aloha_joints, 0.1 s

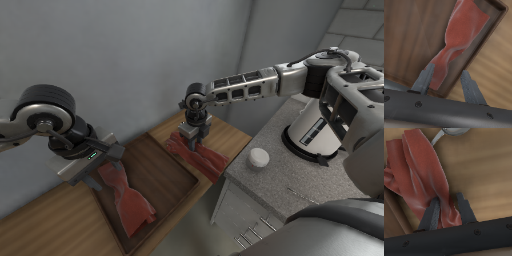R joints 88 42 -106 104 -96 74 -142, 424 -170 17, 0 0 -100, 43 -90 0, 33. L joints 84 38 -85 120 -94 93 -59, 354 105 102, 0 0 -100, -62 78 0, 50. Torso joints 477. Base. Head -22 45. Camera 115 -31 443, 66 -27 -71, -37 -93 0
[1.465, 0.655, -1.491, 2.102, -1.638, 1.626, -1.030, 0.46, 1.539, 0.735, -1.847, 1.823, -1.669, 1.294, -2.476, 0.30, 0.477, 0.000, 0.000, 0.000, -0.384, 0.785]

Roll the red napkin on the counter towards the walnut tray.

[1.465, 0.655, -1.491, 2.102, -1.638, 1.626, -1.030, 0.46, 1.539, 0.734, -1.847, 1.824, -1.668, 1.295, -2.474, 0.36, 0.477, 0.000, 0.000, 0.000, -0.383, 0.785]
